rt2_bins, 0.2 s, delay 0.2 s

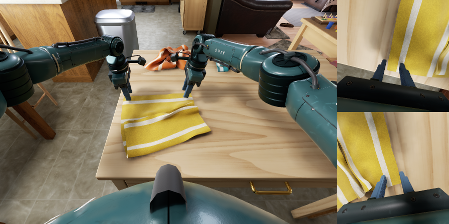R 633 -73 831, -1 22 -98, 100 5 0, 36. L 616 166 831, 0 -8 -100, -100 -7 0, 36. Base. Head 0 48. Camera 108 0 1282, 67 0 -74, 0 -100 0

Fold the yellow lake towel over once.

0 128 128 127 128 129 129 171 128 128 127 128 128 130 172 128 128 128 128 128
